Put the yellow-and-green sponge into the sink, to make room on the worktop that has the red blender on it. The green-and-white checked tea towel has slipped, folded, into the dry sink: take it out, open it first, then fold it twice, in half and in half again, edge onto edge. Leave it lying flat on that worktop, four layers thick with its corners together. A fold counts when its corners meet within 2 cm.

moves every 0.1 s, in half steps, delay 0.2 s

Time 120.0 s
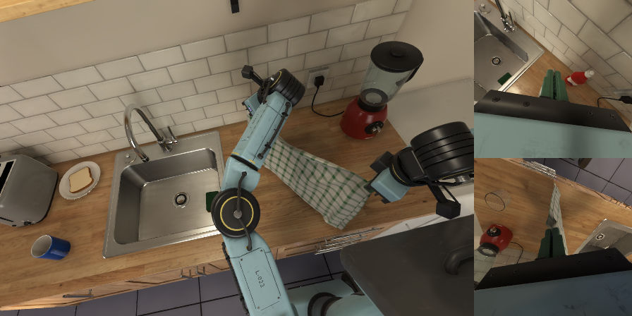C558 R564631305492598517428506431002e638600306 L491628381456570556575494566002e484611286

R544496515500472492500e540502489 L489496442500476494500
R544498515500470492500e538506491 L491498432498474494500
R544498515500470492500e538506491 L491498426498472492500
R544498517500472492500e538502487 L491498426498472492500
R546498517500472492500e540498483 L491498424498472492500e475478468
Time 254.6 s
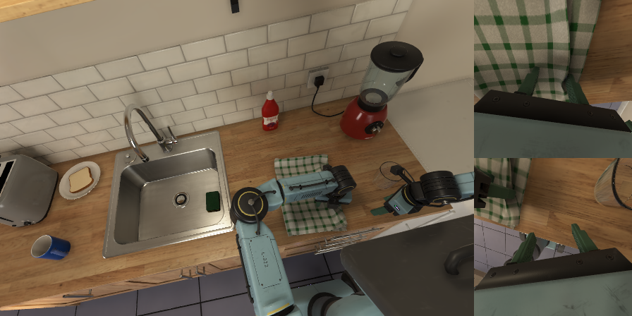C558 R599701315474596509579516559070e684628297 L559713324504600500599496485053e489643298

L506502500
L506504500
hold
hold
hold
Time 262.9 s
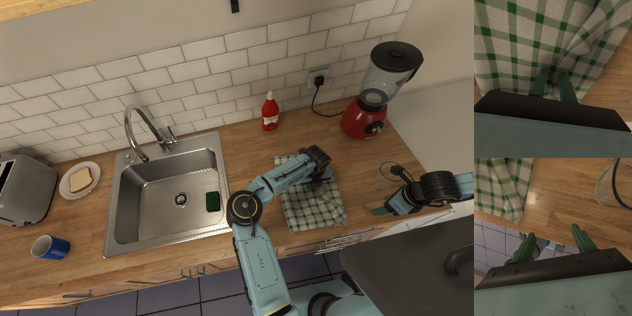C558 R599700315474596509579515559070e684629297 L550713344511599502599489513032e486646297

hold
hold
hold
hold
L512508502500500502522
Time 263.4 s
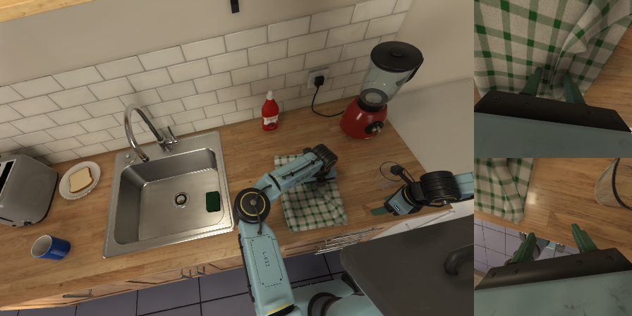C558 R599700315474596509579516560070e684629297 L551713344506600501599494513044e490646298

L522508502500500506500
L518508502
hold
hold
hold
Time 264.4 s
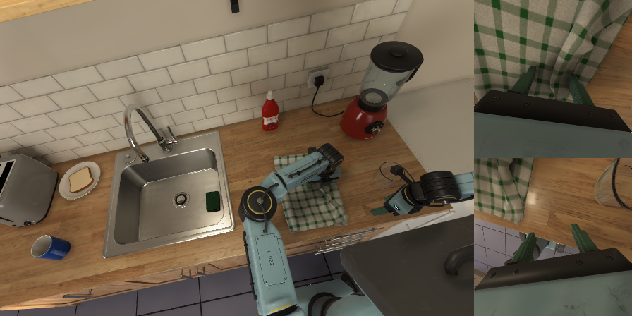C558 R599700315474596509579515560070e684629297 L554713345503600501599497513070e495646300

L500506500500500500500
Le502496500
L502508500
R500500500
L502506500500500500518
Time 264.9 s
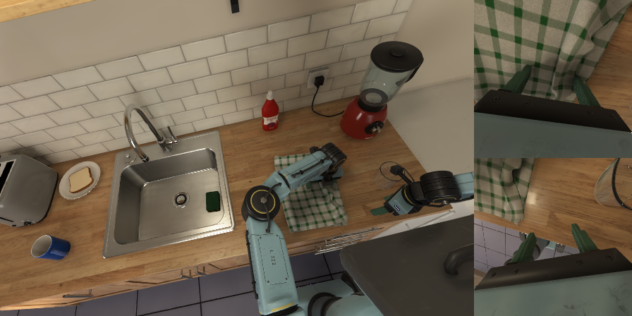C558 R599701315474596509579516559070e684629297 L556713345502600501599498513082e496645300

L510508500
L516508502
hold
hold
hold
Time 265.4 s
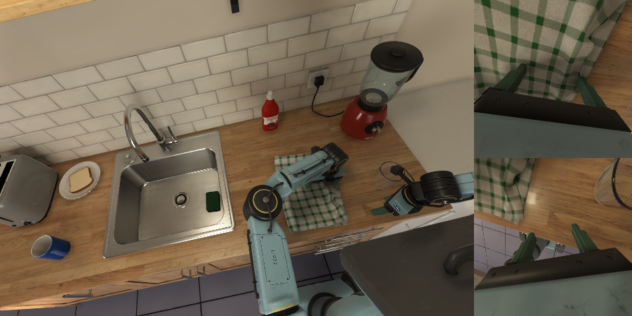C558 R599700315474596509579516559070e684629297 L557713345502600501599498513100e498645300

hold
L504492500
L504478500
L504468500
L502464496
L506466482502502502500
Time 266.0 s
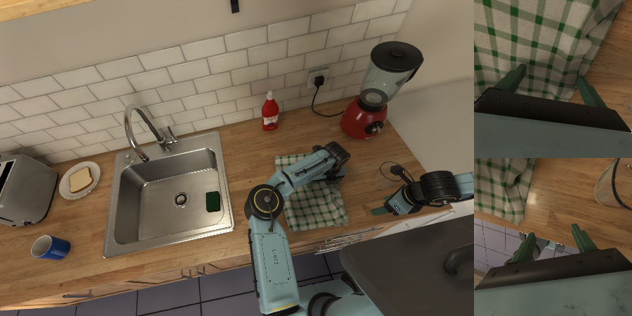C558 R599701315474596509579516559070e684629297 L558711345502600501599498513100e499644300

L509472466506504502500
L515472450510504504500e484462492
L519468436514504504500
L521468428514506504500
L521468430514506502500
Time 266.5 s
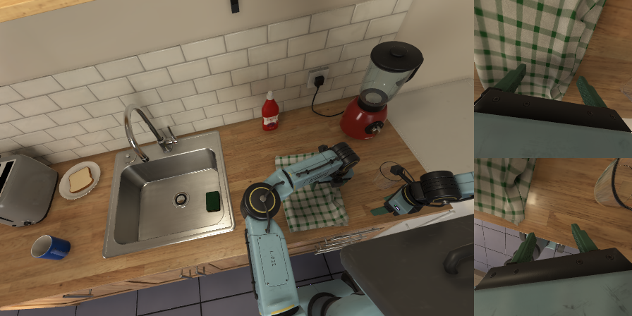C558 R599701315474596509579516559070e684629297 L560703340501600504599498511100e496637299

L519474442512504502500
L513480456508504502500
L508488476
hold
hold
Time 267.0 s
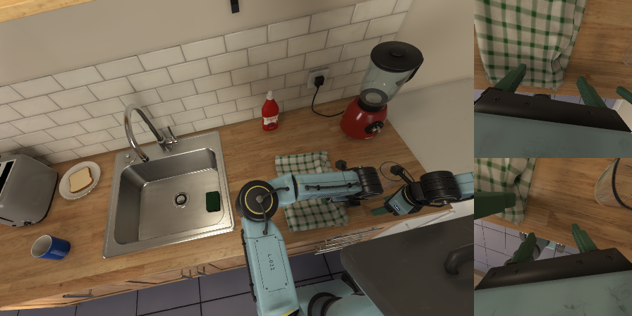C558 R599701315474596509579516559070e684628297 L566695321499598517600500506100e494628297

L500502500
hold
hold
R494500502500494498497 L484496500500502500500
R486502504500486496500 L468490499500504500500e470486489
R478502506502480492500 L450486499500506500500
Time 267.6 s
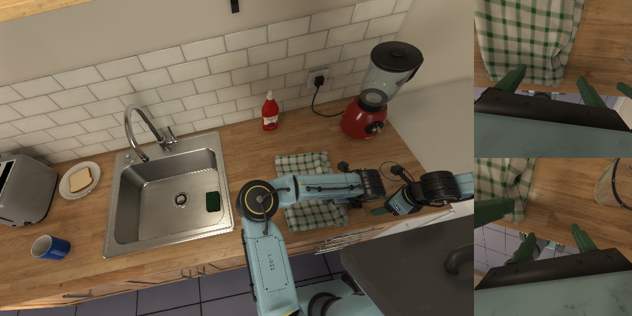C558 R599701315474596509579516559070e684628297 L566694320499599517600500505100e494628297

R474500507504474490500 L438484499500508500500
R472500507504472490500 L428482499500508500500
R470502509502472490500 L420480498500508500500
R472504509502472488500 L418480498500510500500
R472504509502472490500 L416480498498510500500
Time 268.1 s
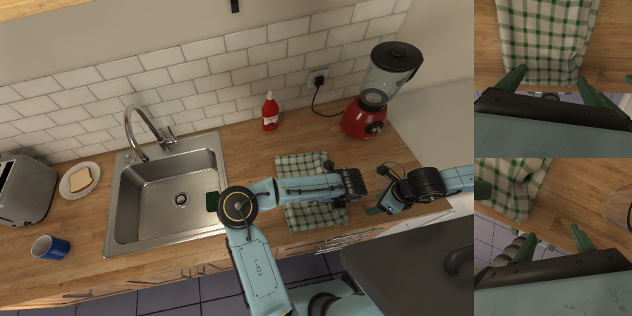C558 R593701316480598506566509574067e676625304 L552690320500598518600500499100e481626292

R470504507502472490500 L416480498498510500500
R472506507500472490500e452488523 L418480498500510500500e433496449
R472508507500474492500 L418480498502510500500
R472508507498474492500 L418480498502512500500
R472510507498474492500 L418482498502512500500
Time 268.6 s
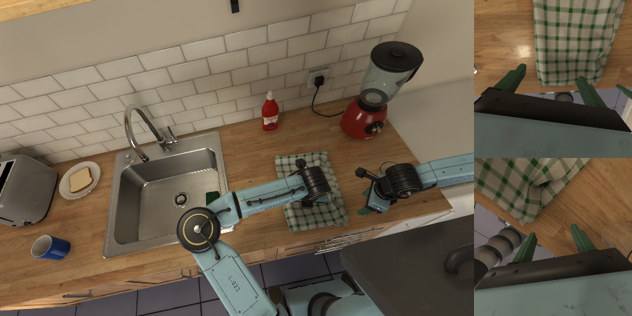C558 R586702318487599503547503588067e663623311 L532685320502598518600499491100e460626279

R472510507498474492500 L420482498502510500500
R474510507498474492500 L426484497500508500500
R474510507498476492500 L434486497500508500500
R478508504498480494500 L446488499500506502500
R482506504498484494500e476516510 L460492499500506502500
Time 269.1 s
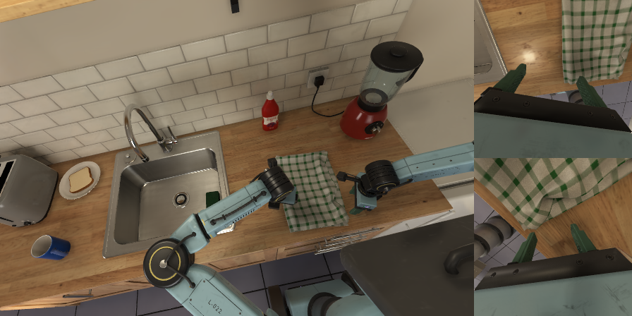C558 R579704320495600499524502597067e651624316 L509680319504598520598500481100e445629264

R490504502e488516508 L480494500e492496482
hold
R500500500500500500500
hold
R500502500
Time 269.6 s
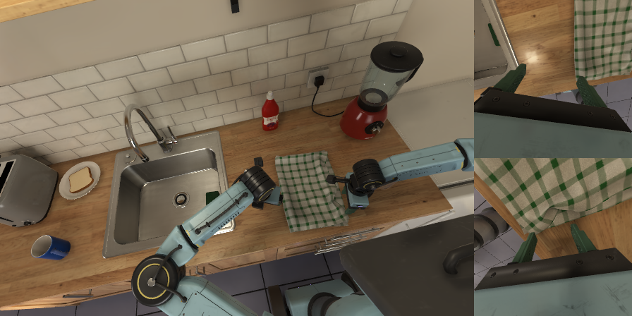C558 R574706321500600497510503599067e645626319 L498677319505598520597500476100e441630257

R500516502
R502528502
R500530500
R500524500
R500518500
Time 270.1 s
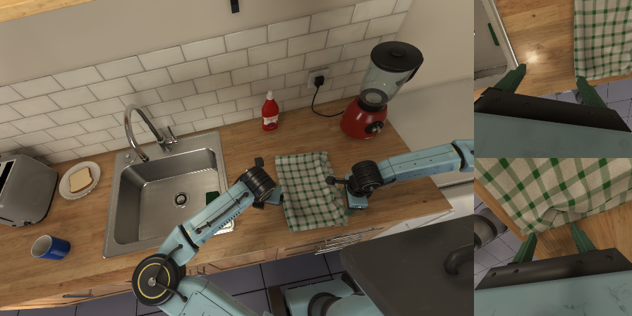C558 R575709321500600497510503599067e645628319 L498678319504598520597500476100e441630257

R500516500
R500516500
R500514500
R500512500500498500500
hold
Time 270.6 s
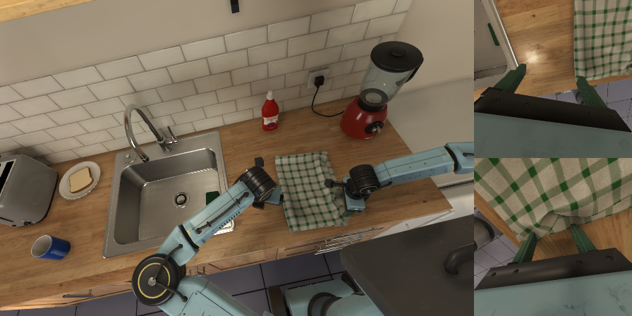C558 R574714321500600497510503599067e644631320 L499678319504598520597500476100e441630257

hold
hold
R500512496500500500516
R500512492
R500512488
R500512490
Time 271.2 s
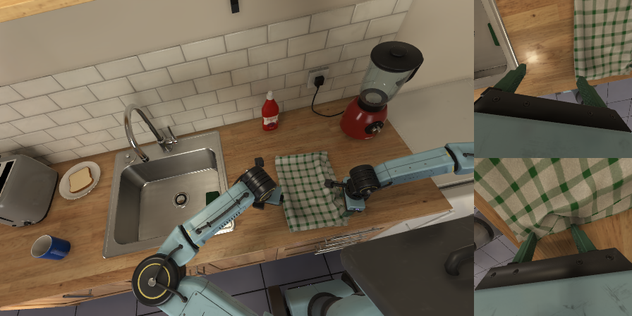C558 R574714321499600497510503600067e644631320 L499678318504598520597501476100e441630257

R502512492
hold
R502512494
hold
hold
R502512492500500498508
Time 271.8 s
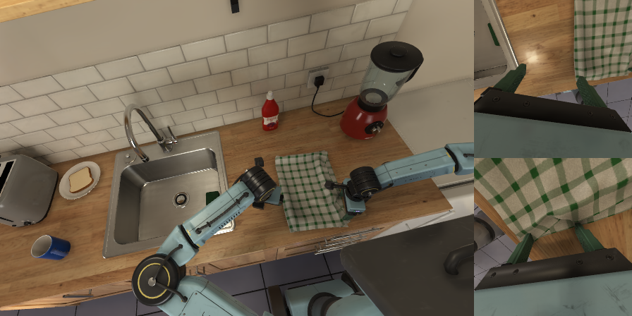C558 R574714320499600497510503599082e644631320 L499678319504598520597500476100e441630257

R502512488
hold
hold
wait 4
R502502498
R500490498
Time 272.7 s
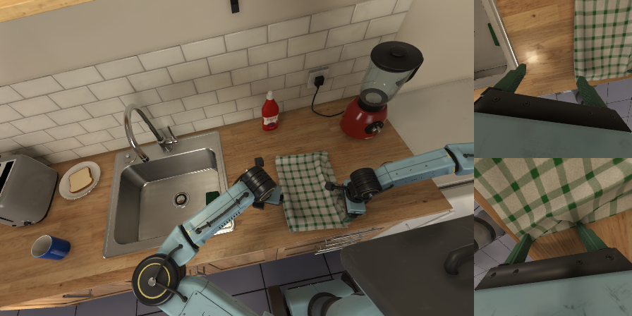C558 R574714319499600497510503599089e644631320 L499678319504598520597500476100e441630257

R500466500e502476494
R500446500e506464490
R500458500
hold
hold
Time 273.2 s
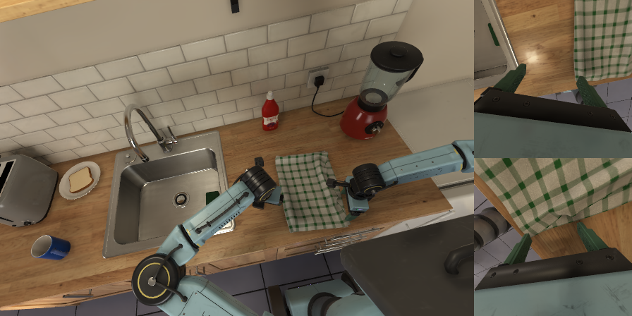C558 R574707319500600498510503599090e644627319 L499677319505598520597500476100e441629257

hold
R506496498500506502500
R514494498500514504500
R522490498500520506500
R526488495498526508500
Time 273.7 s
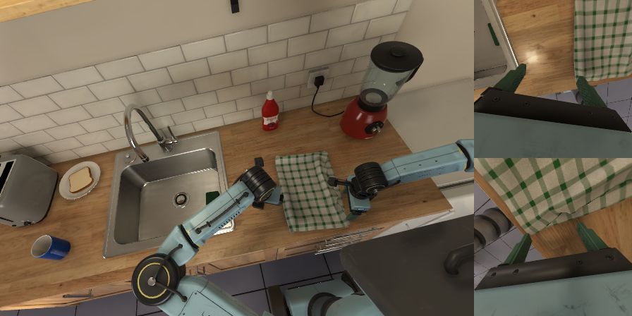C558 R575705318499600497513503599090e646626318 L498678319505598520597500476100e441629257

R530486495498530510500
R534486495500532512500
R536490493500534512500
R536492495500534510500e555498471
R534494495500534510500e551500471
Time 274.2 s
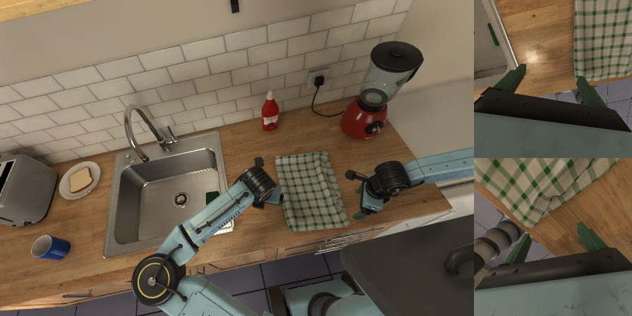C558 R583702317489599499538505592090e658625314 L498678319505598520597500476100e441629257

R534498495500534510500e551508471
R534498495500534512500e553510467
R536498495500532512500
R534498493498530510500
R530500495498528508500
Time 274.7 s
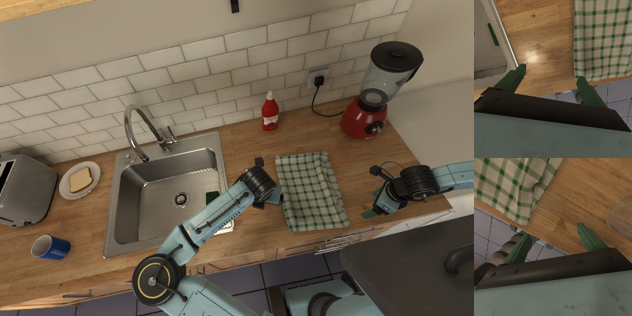C558 R592701316479598504565511575090e674627306 L499678319505598520597500476100e441630257

R524500498500524506500
R518500498500516504500
R510500498500508502500
hold
hold
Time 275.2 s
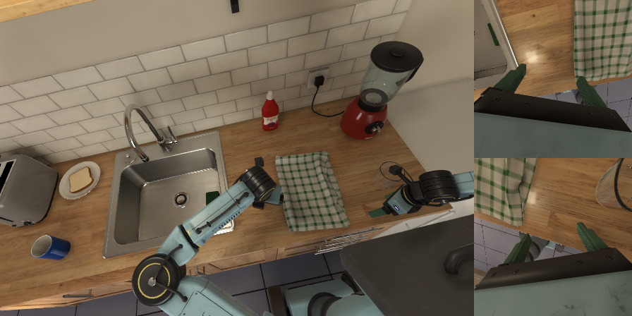C558 R599701315474596508579516560090e684631298 L499678319505598520597500476100e441630257

R494500498498506498484
R486502494496512498500
R476502492492516496500
R470504491490522496500
R466504489490526494500
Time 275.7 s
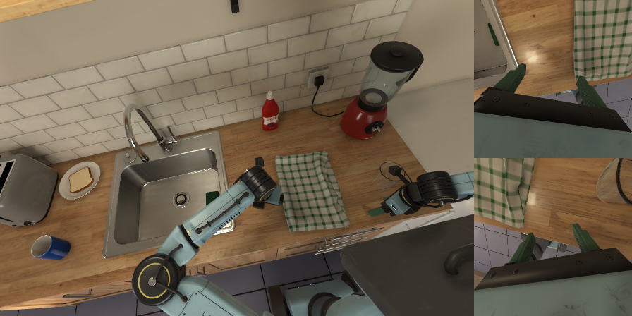C558 R597701314476597508582516554074e683630299 L499678319504598520597501476100e441630257

R464504487488528494500e443476535
R462504487488530494500
R462504487488530492500
R464504487488528492500
R464504487488530494500
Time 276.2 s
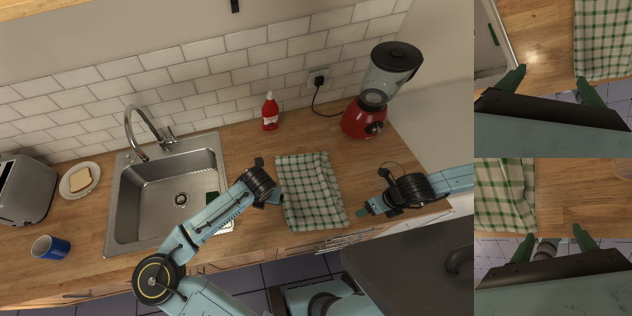C558 R587702311484599503594515529074e669625308 L498678319504598520597501476100e441629257

R462506485488530494500
R458508485488528494500
R452512483488528494500
R448516481488530494500e430500519
R450516481488528494500e434500515
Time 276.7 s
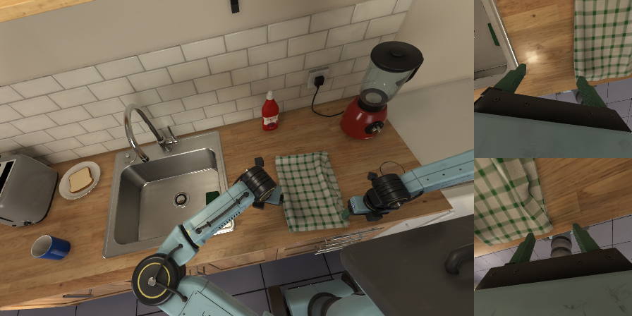C558 R577704307490599495600510501074e654623315 L499678319504598520597501476100e441629257

R458514485490524494500
R466512489492518496500
R476510490494514498500
R486504494
hold
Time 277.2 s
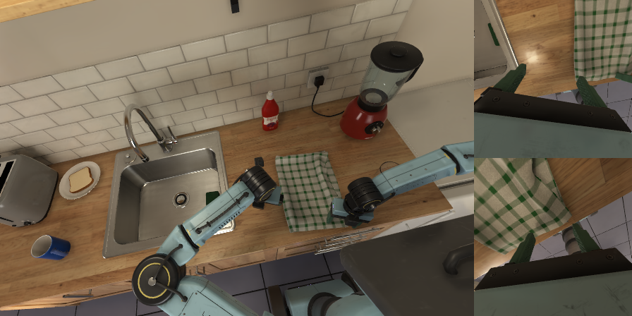C558 R565708302494599487597503478074e637624319 L498678319504598520597501476100e441630257

hold
hold
hold
R498514498
R496528498
R498528498
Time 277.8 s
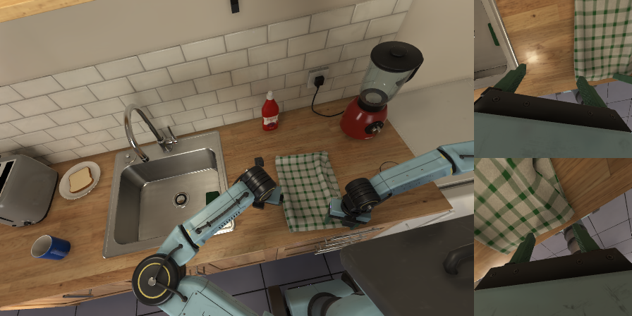C558 R564708302494599487597503476074e636625320 L498678319504598520597500476100e441630257

R498520498
R500518498
R500516500
R500510502
hold
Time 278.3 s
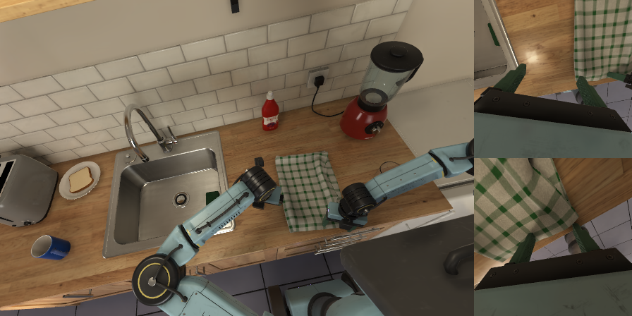C558 R563714301494599487597503476074e634628321 L498678319504598520597500476100e441630257

hold
R500500502
R500494502
R500492502
R500496502
R500508502
R500518502
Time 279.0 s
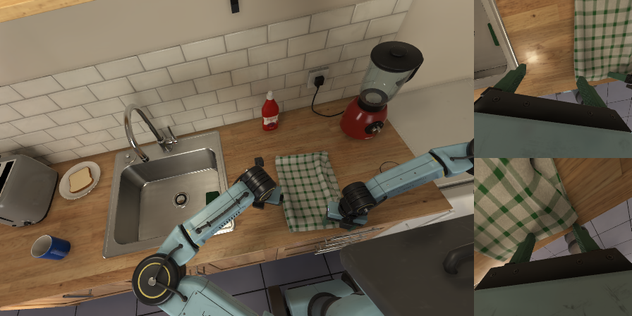C558 R563713302494599487597503476074e634628321 L498678319505598520597500476100e441630257

R500514500
hold
hold
R496512502500500500509
R492510502
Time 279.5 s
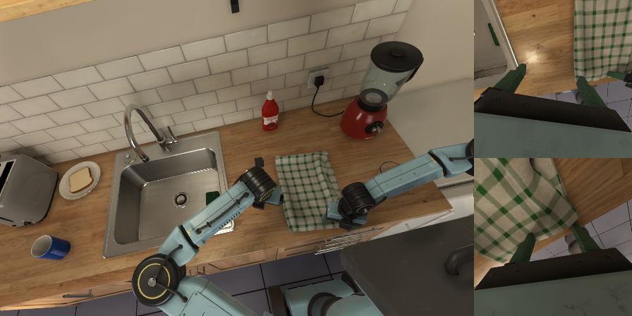C558 R563714302494599487597503476074e634629321 L499678318504598520597501476100e441630257

R494512502
hold
hold
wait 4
R494510502498500502510
R490510502
